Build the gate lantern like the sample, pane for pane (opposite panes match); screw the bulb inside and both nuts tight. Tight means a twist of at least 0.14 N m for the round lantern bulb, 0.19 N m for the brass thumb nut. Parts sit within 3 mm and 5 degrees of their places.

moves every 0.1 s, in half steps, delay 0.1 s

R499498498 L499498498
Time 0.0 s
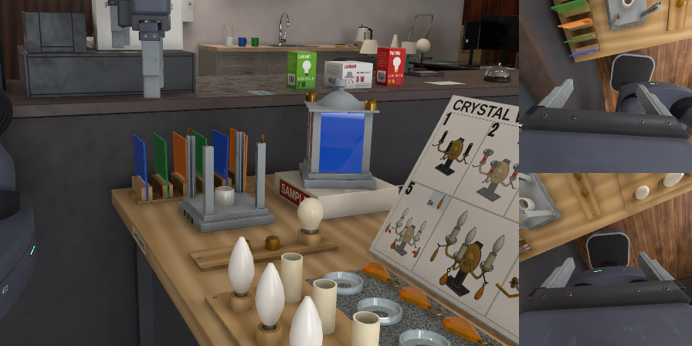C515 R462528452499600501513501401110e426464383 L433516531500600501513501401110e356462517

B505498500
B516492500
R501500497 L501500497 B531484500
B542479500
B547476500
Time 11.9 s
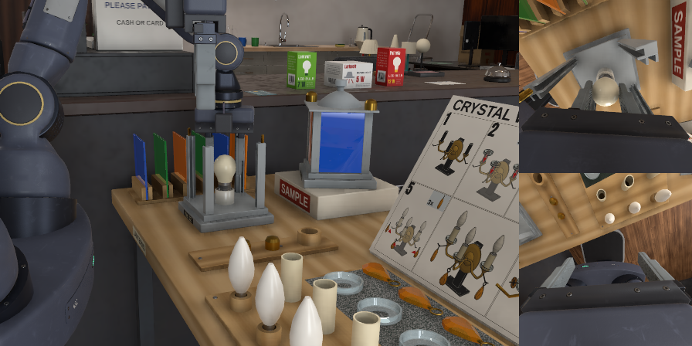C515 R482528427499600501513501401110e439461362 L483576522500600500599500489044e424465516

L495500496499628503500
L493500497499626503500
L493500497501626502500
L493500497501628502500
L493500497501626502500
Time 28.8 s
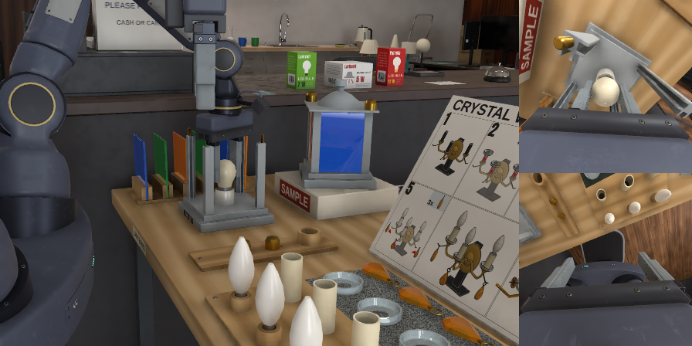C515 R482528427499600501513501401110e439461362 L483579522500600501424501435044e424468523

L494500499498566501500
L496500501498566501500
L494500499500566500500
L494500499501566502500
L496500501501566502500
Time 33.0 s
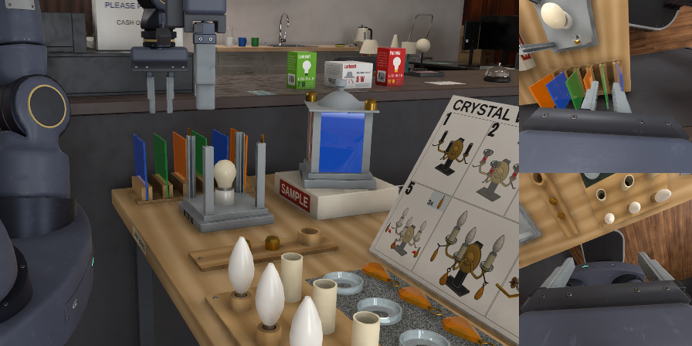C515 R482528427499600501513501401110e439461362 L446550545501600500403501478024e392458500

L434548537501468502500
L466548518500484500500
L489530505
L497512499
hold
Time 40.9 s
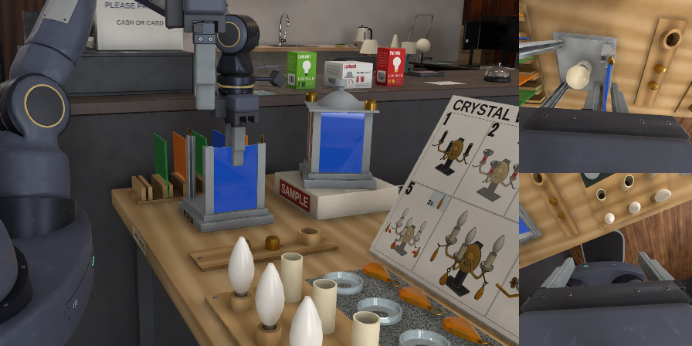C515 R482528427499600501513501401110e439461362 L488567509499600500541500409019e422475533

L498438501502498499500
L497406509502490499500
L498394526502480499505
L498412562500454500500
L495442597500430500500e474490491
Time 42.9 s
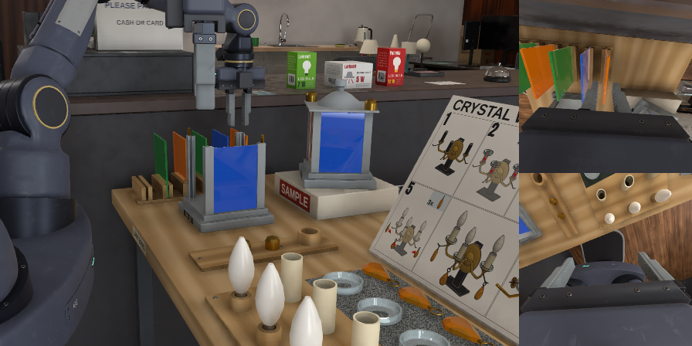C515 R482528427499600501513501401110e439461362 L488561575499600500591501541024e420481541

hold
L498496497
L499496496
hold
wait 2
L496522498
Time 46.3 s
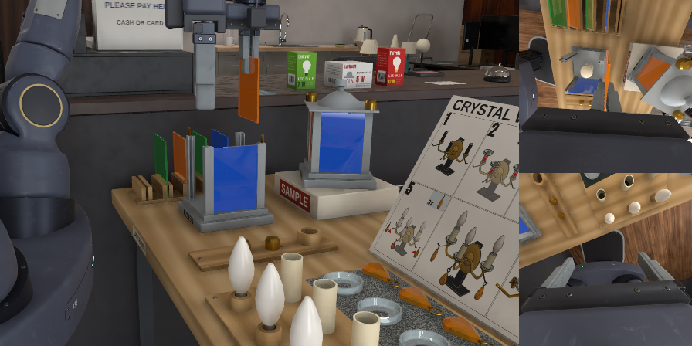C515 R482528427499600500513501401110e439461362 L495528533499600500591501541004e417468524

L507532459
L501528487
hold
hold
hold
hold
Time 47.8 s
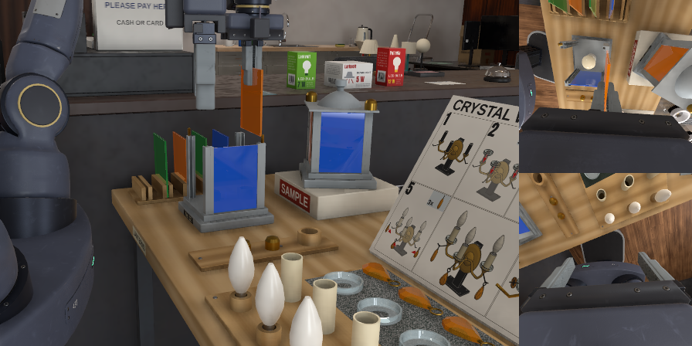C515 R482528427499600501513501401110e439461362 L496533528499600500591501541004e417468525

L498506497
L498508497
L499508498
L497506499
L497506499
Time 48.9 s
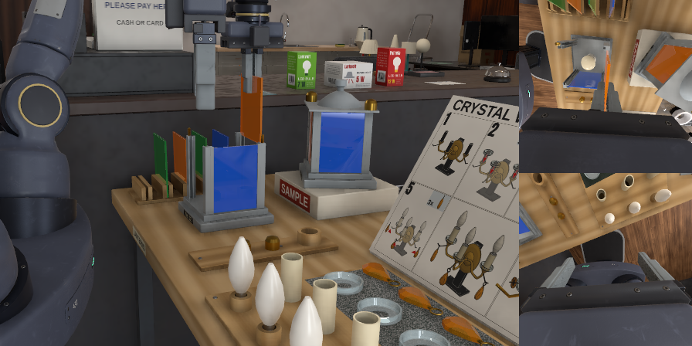C515 R482528427499600501513501401110e439461362 L496537527500600500591501541004e418468525

L497524499
L497546499
L497564499
L497578499
L497586499
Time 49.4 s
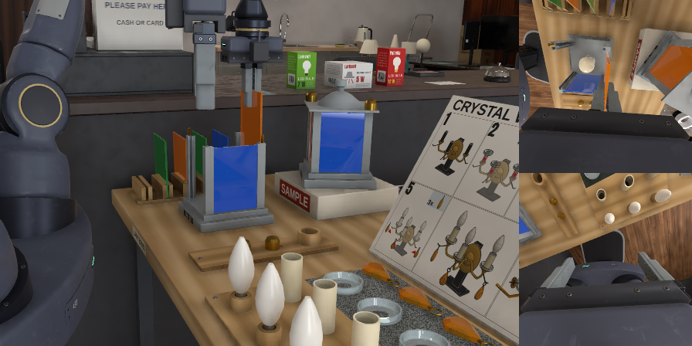C515 R482528427499600501513501401110e439461362 L496545527500600500591500541004e419469527

L496580498e518520524
L496568498
L496552498
L496536498500500500500
L496520498500500500514
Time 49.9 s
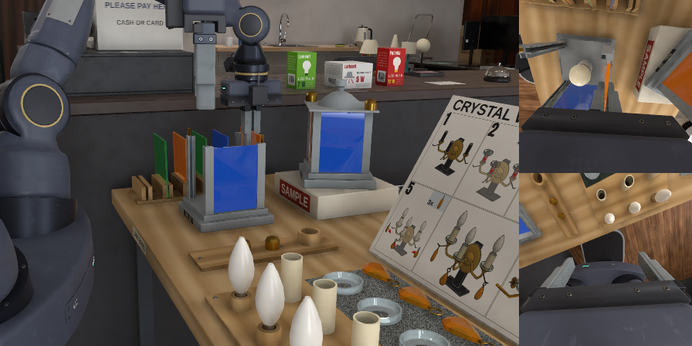C515 R482528427499600501513501401110e439461362 L496564527500600500591500541004e424474531

hold
hold
hold
hold
hold
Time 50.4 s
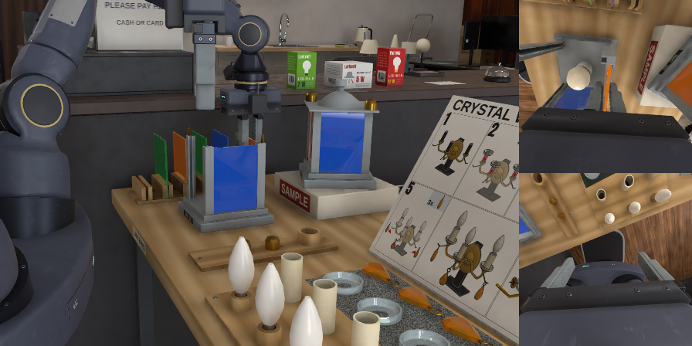C515 R482528427499600501513501401110e439461362 L496567527500600500591501541018e424474532

hold
hold
L499470498
L497440499
L492408503
L480396513500500500506
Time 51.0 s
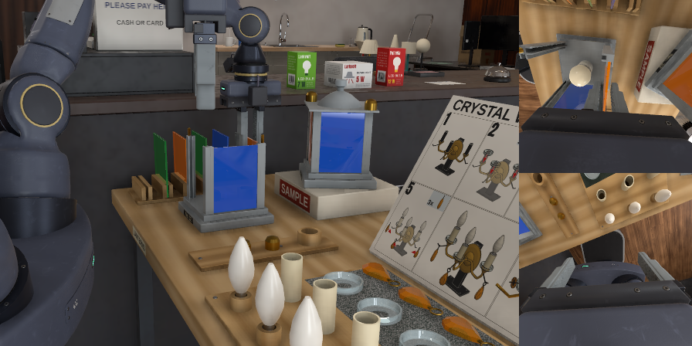C515 R482528427499600501513501401110e439461362 L496562527500600500591500541018e423473530

L451412535
L424446559
L407488572
L403518577
L401532579
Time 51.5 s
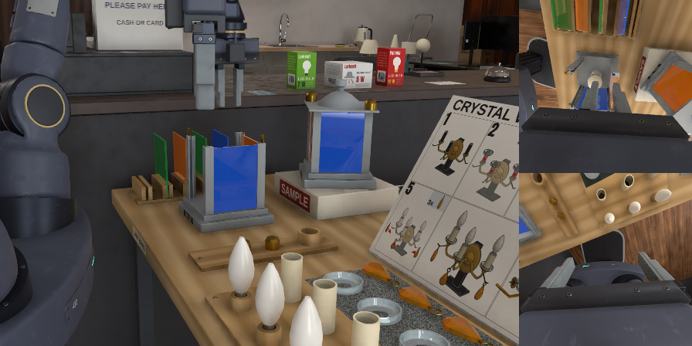C515 R482528427499600501513501401110e439461362 L483545538500600500591500541024e408465521

L404534576
L408536571
L419540562
L446544541
L473544518
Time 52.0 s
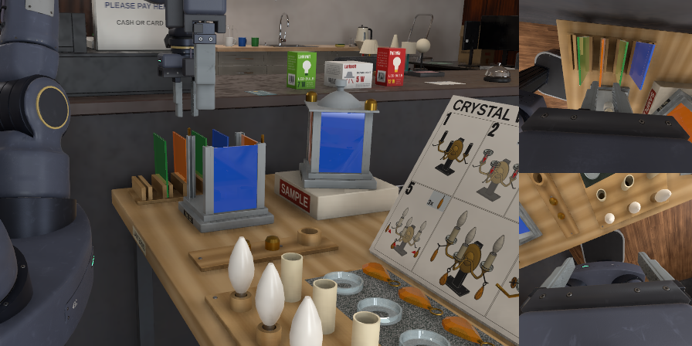C515 R482528427499600501513501401110e439461362 L460554557500600499591500541024e402462515

L491530504
hold
hold
L499498498
L499502498
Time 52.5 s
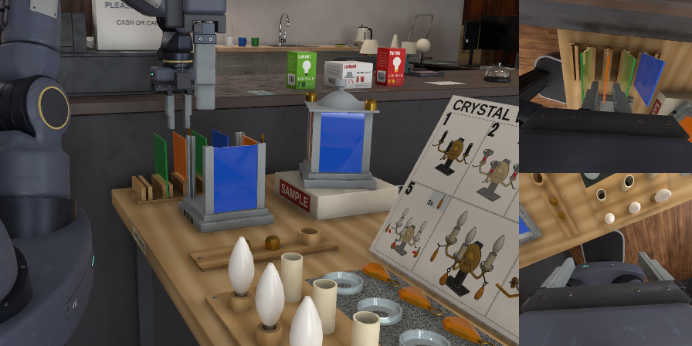C515 R482528427499600501513501401110e439461362 L456561560500600500591501541024e403463517

L500524500
L500546500
L500556500e507518536
L500552500
L497532499
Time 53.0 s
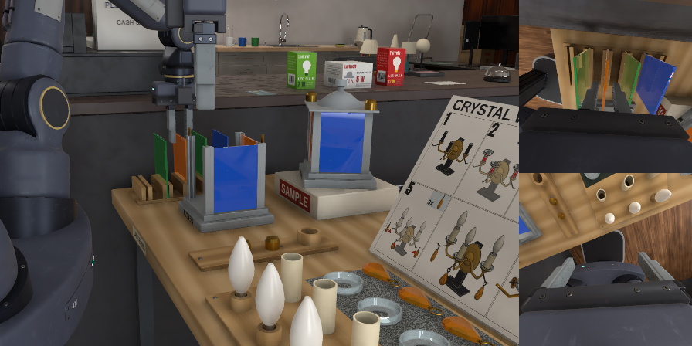C515 R482528427499600501513501401110e439461362 L457570560499600499591501541024e405465522

L499510498
hold
L499498498502500499476
hold
hold
hold
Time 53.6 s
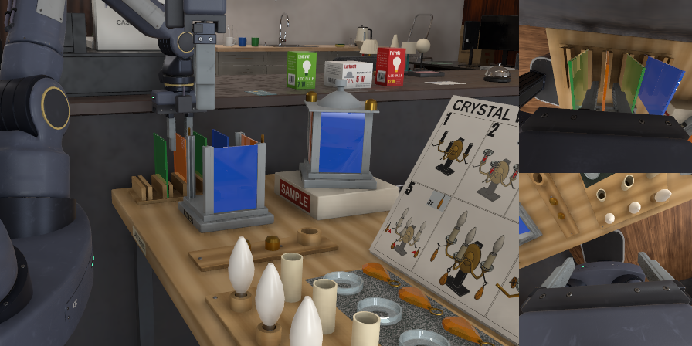C515 R482528427499600500513501401110e439461362 L457573561500600500591500541019e405466525

hold
hold
hold
hold
L496472498
L498442497
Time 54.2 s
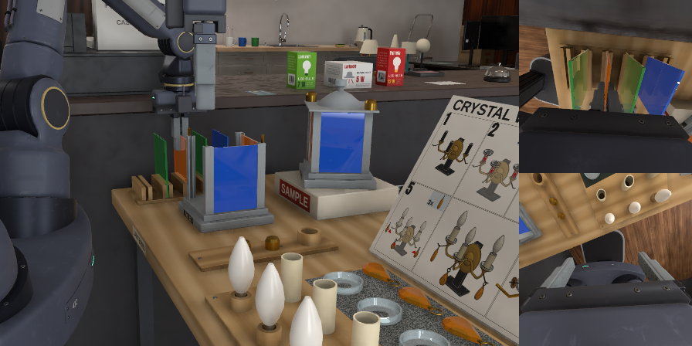C515 R482528427499600500513501401110e439461362 L457573561500600500591500541004e405466525

L499408496
L502390489
L508380476
L511386459498500501500
L516392441
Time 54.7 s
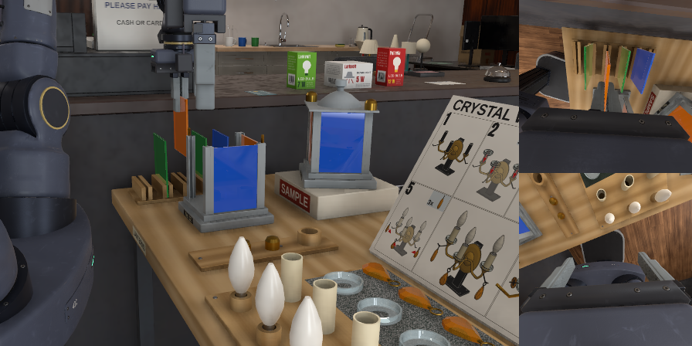C515 R482528427499600500513501401110e439461362 L458548557500600500591500541004e401461513

L521400428
L525414416
L530426408
L532454397
L533482391
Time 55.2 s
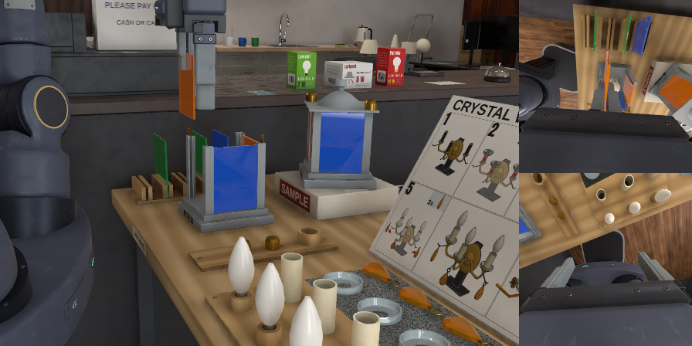C515 R482528427499600500513501401110e439461362 L464526537499600500591501541004e395458502

L532510394e497500495
L528524409
L518536444
L510538472
L502528492
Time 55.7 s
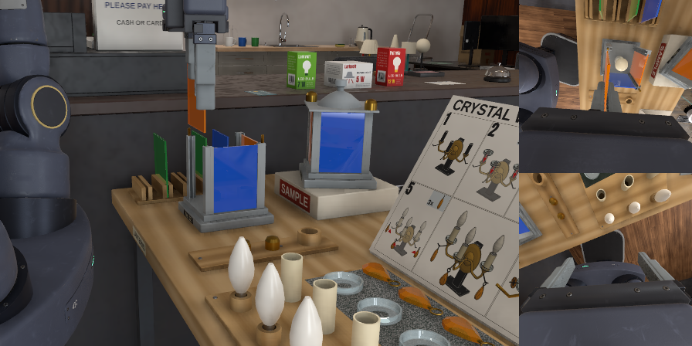C515 R482528427499600501513501401110e439461362 L471531516499600500591501541004e394458502

L498510497
hold
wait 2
L498502501
L498504504
L498506504
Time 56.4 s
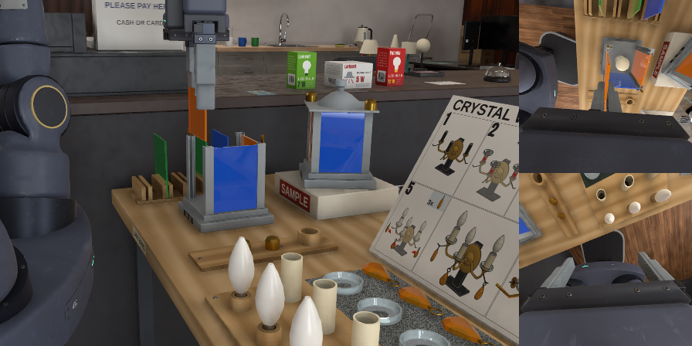C515 R482528427499600501513501401110e439461362 L471533516499600499591501541004e395458503

L497506502
L497506499
L499506498
L499506498
L499506498
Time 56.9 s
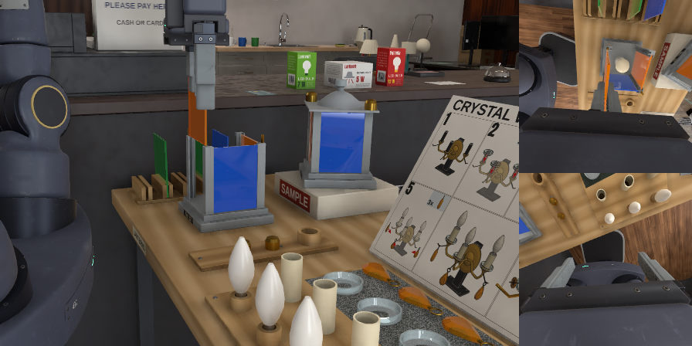C515 R482528427499600501513501401110e439461362 L471535516499600500591501541004e395458504

hold
L497500499
hold
hold
L498514497
L498534497
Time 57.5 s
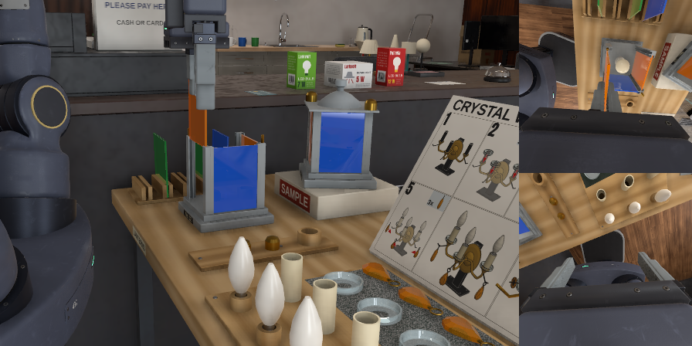C515 R482528427499600501513501401110e439461362 L471537517499600499591501541004e396458504

L499558498
L498570501502500499500
L497582499
L499584498
L499576498
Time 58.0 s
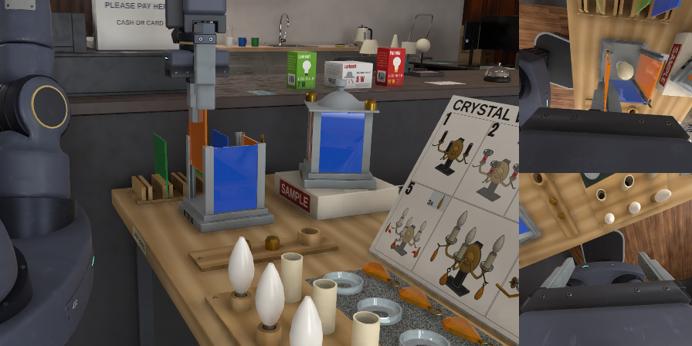C515 R482528427499600501513501401110e439461362 L471552517500600500591500541004e399460510

L497560499
L497542499
L499528498500500500514
L499514498
hold
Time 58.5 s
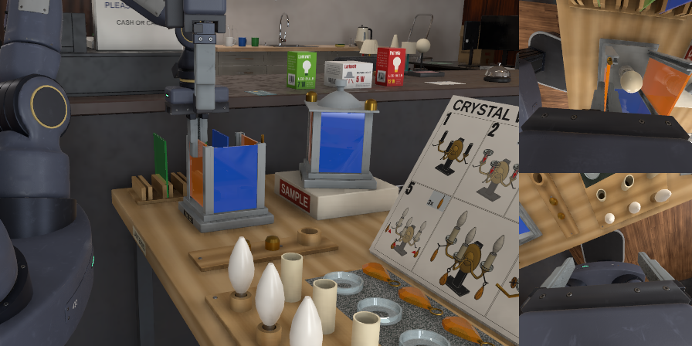C515 R482528427499600501513501401110e439461362 L471567516500600500591500541004e405464519

hold
hold
hold
hold
hold
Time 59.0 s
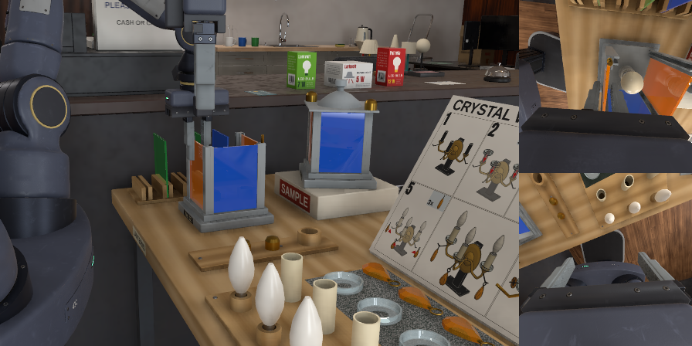C515 R482528427499600501513501401110e439461362 L471567516500600500591500541018e406464520

L497470499
L497438499
L499404510
L502394525500500500506
L507414565
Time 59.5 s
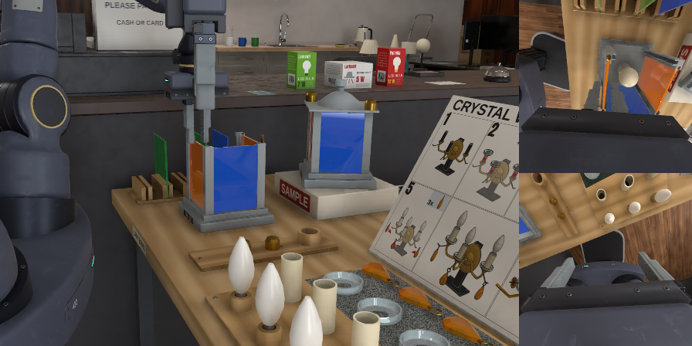C515 R482528427499600501513501401110e439461362 L471556517500600500591500541018e401461513

L512450600
L514492621
L513518626
L511534628e534536579
L512536625e530544581
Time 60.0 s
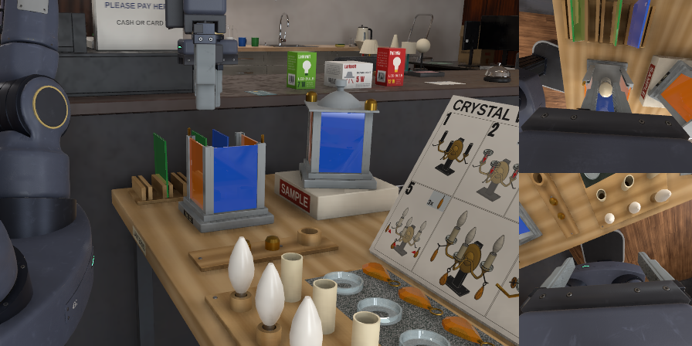C515 R482528427499600501513501401110e439461362 L475546541500600500591501541024e404463517

L512538618
L513542605
L509548571
L503546534
L499530510
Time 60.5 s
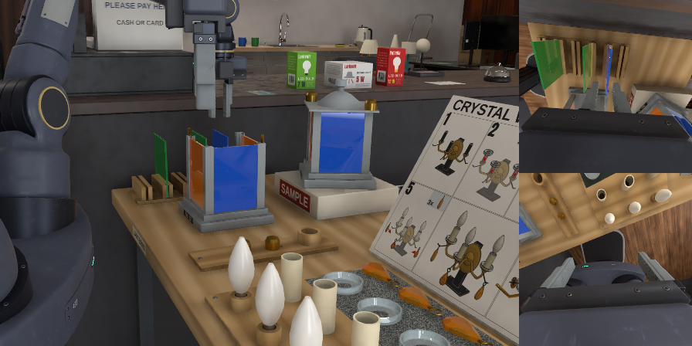C515 R482528427499600501513501401110e439461362 L478557568499600499591501541024e411474535

L498512501
hold
hold
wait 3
L498496497
hold
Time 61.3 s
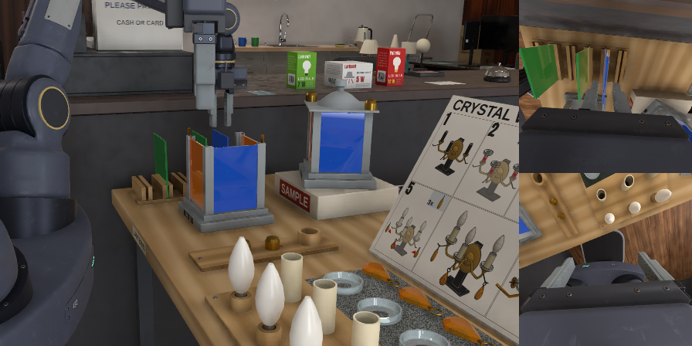C515 R482528427499600500513501401110e439461362 L478561570500600500591500541024e412475537

hold
hold
L498524497
L498548497
L496562498498502501500
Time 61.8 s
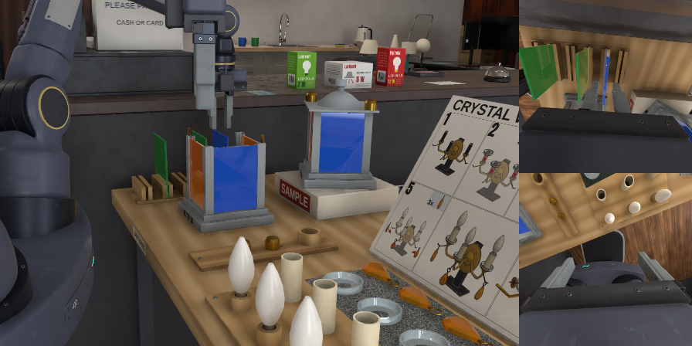C515 R482528427499600501513501401110e439461362 L478564570499600500591501541024e412475537

L496554498e506522523
L496532498
hold
hold
L499498498500500500476
L499498498
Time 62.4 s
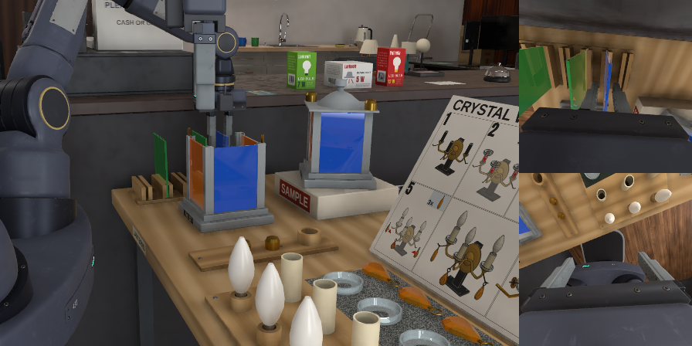C515 R482528427499600501513501401110e439461362 L478573570499600499592501540024e414479541

hold
hold
hold
hold
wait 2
L498470497502500499500
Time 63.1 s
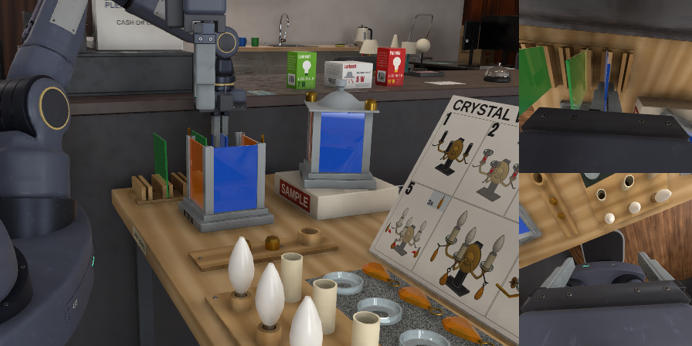C515 R482528427499600500513501401110e439461362 L478573570499600499592501540004e414480541

L497438495502502499500
L498404487502516499500
L500388476500534500500
L500390461500554500500
L499404452500570500500
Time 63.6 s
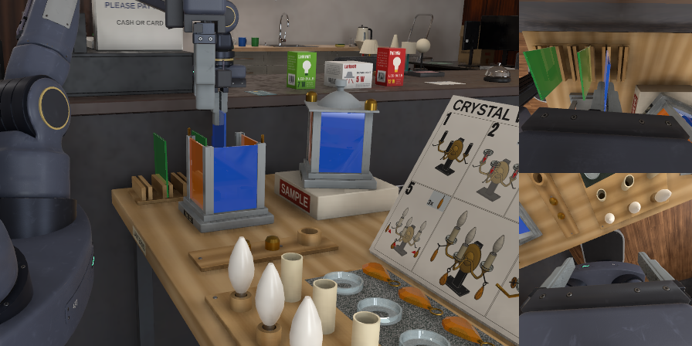C515 R482528427499600500513501401110e439461362 L478557567499600500596500530004e411473534

L499422448500576500500e480478470
L500432447500578500500e482482476
L499444445500578500500
L500446440500580500500
L500454435500578500500
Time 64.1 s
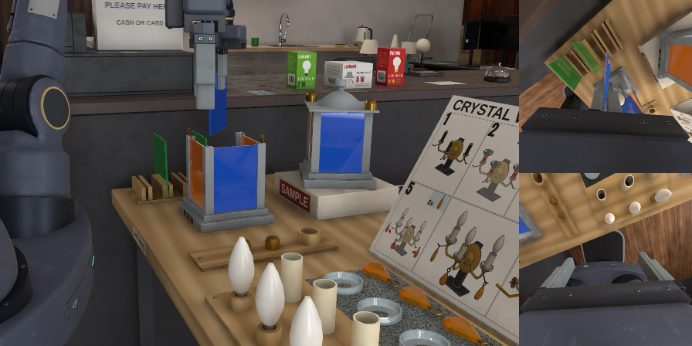C515 R482528427499600500513501401110e439461362 L478537555500600501594500465004e405467525

L499462431498578501500
L499474431500574500500
L500484432500568500500
L498506451500548500500
L498526472500526500500
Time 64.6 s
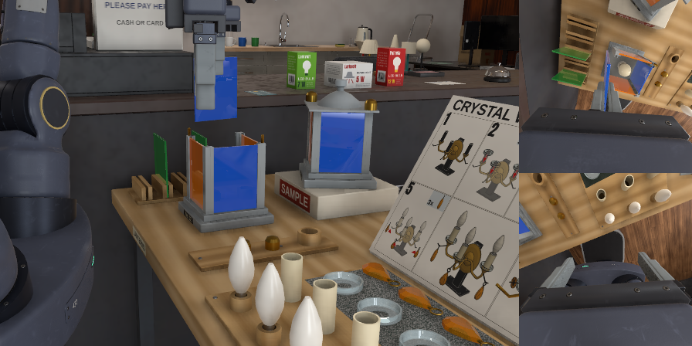C515 R482528427499600500513501401110e439461362 L477529538500600501552501415004e402462517

L499524488500510500500
L499510496500504500500
L499498498
hold
hold
hold
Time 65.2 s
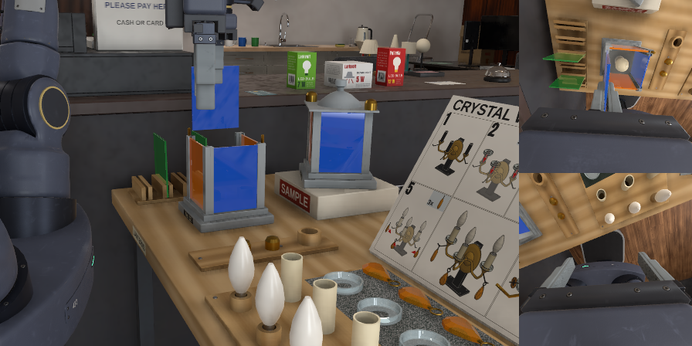C515 R482528427499600501513501401110e439461362 L477533535500600501541501409004e402462517

L497498499
hold
L497498499
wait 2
L499500498
L498504497
L497506495
L497506495
L498506497
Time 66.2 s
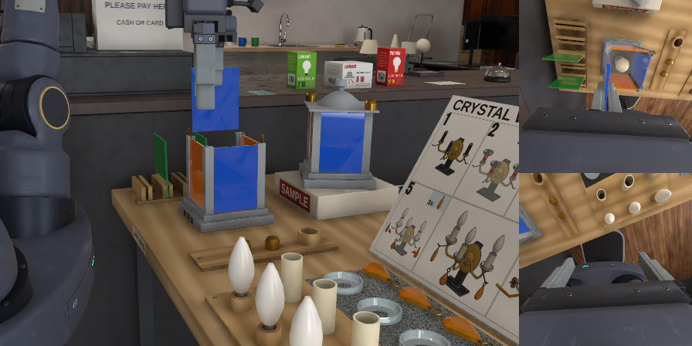C515 R482528427499600501513501401110e439461362 L477534534500600501541501409004e402462517

L499506498
L499506498
L499506498
L497504499
hold
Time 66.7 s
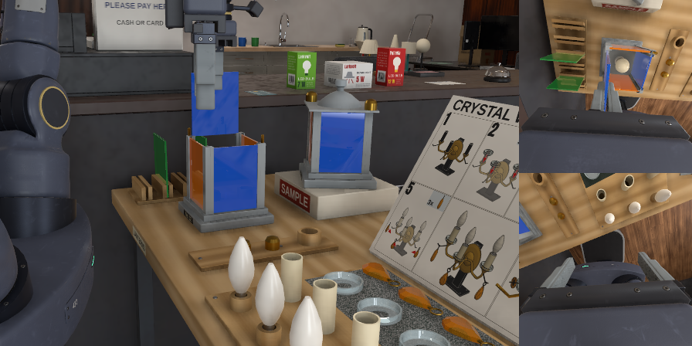C515 R482528427499600501513501401110e439461362 L477536534500600501541501409004e403463517

hold
L498498497
hold
L499508498
L497522499
L497544499
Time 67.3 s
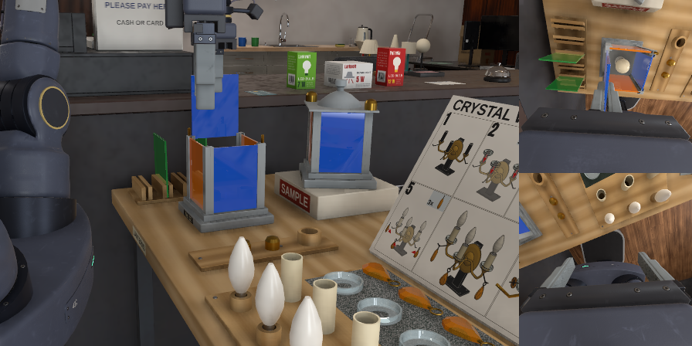C515 R482528427499600501513501401110e439461362 L477538534500600501541501409004e403463517

L500564500
L500580500e515522543
L499586498e516528549
L499580498500500500500e517526544
L499568498
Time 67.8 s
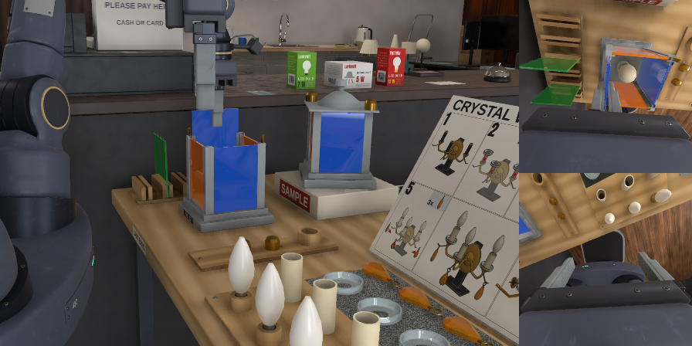C515 R482528427499600501513501401110e439461362 L477556534500600501541501409004e405467525

L498554497
L498536497
L498520497500500500514
hold
hold
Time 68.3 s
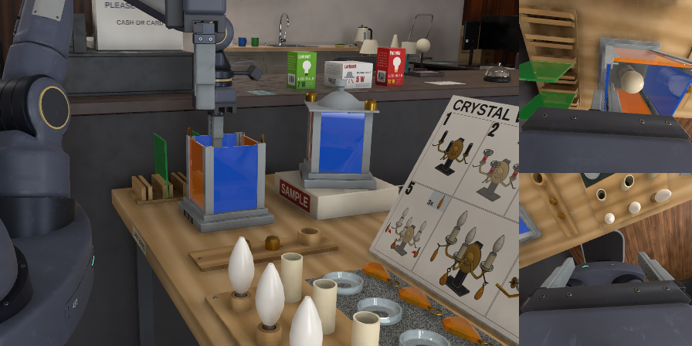C515 R482528427499600501513501401110e439461362 L477568534499600501541501409004e409471531

hold
hold
hold
hold
hold
R512502475500500500460 L499472498
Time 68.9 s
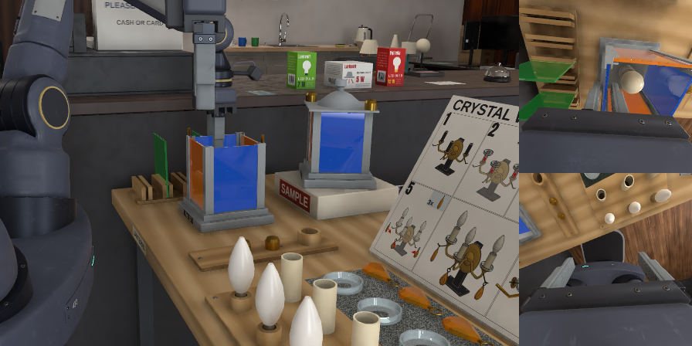C515 R482528427499600501513501401110e439461362 L477567534499600501541501409018e409471532

R528508448500500500460 L500440500
R546514418500500500460 L501406504
R558518403 L504390514500500500540
R566516393 L517394537500500500540
R567516392499500498460 L531410564500502500540
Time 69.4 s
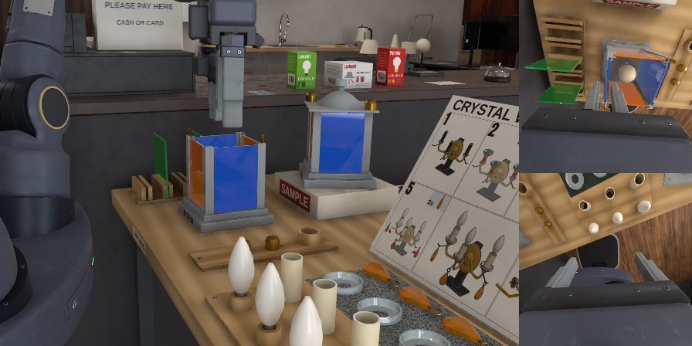C515 R492531410499600501513501401092e436461358 L478548536500600501541501409018e406466524

R566514393499500498461 L541436590500500500540e532540558
R561514394 L549454605500500500530
R563516393 L549466609
R564518392 L548468603
R564518394 L536474579
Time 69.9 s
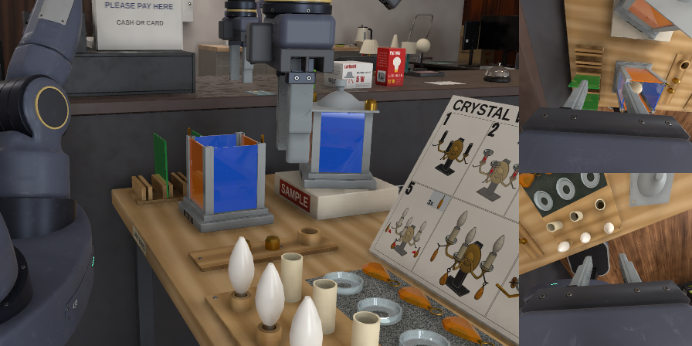C515 R509535383499600501513501401046e436463355 L490534560500600500540500409060e414475536

R564516392 L527480559
R563516393 L514490532
R558516400
R548514417
R535510441
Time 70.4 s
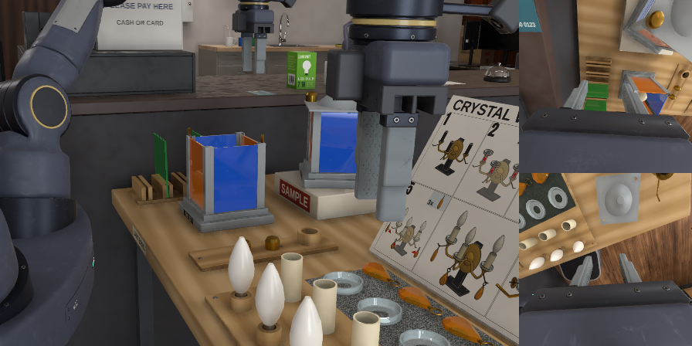C515 R526540355499600501513501401046e448469351 L495530570500600500540501409060e424482541

R517504472
R505500489
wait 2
L499498498
hold
B501502500
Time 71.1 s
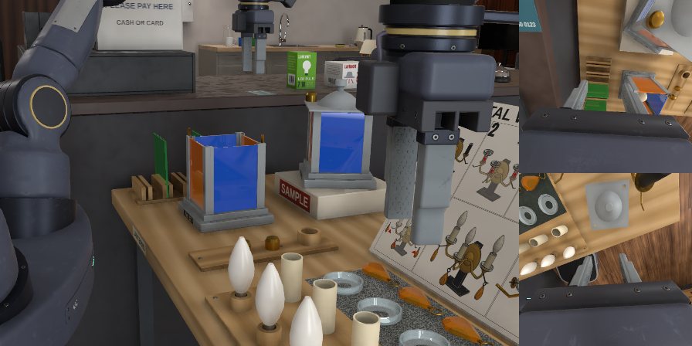C515 R528541351499600500513500401046e450470350 L495530570500600501540501409060e424482541

B502503500
B502504500
B502505500
B503507500
B504508500
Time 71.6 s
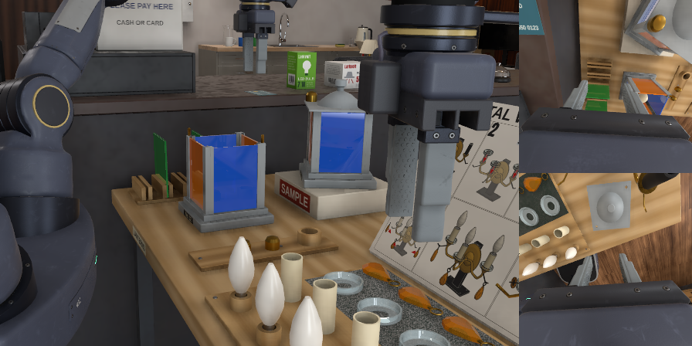C515 R529541353499600500513500401046e451470352 L496530572500600501540501409060e425482543

B504508500
B504508500
B504509500
B505510500
B505510500
